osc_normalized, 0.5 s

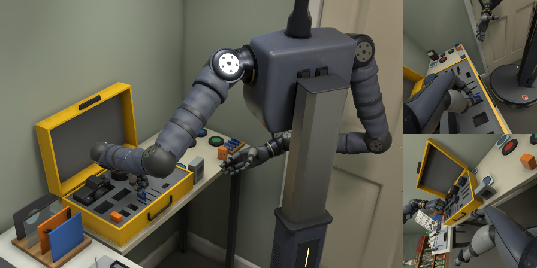R 174 113 161, -51 86 -9, 78 42 -46, 96, tips 15 -12 123, 21 106 124, 4 106 125, -13 107 122, -28 104 102. L 196 452 123, -21 -15 -97, -55 84 -1, 0, tips 15 -41 124, 16 -54 125, 6 -45 63, -10 -43 56, -22 -42 51. Base. Camera -1264 837 1290, 79 -32 -53, -36 -93 3

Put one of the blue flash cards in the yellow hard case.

[0.000, 0.000, 0.000, 0.000, 0.000, 0.000, -1.00, 0.000, 0.000, 0.000, 0.000, 0.000, 0.000, 0.000, 0.000, 0.000, 0.000, 0.000, 0.000, 0.000, 0.000, 0.000, -0.003, 0.006, -0.018, 0.004, -0.028, 0.029, 1.00, 0.000, 0.000, 0.000, 0.000, 0.000, 0.000, 0.000, 0.000, 0.000, 0.000, 0.000, 0.000, 0.000, 0.000, 0.000, 0.000, 0.000, 0.000]
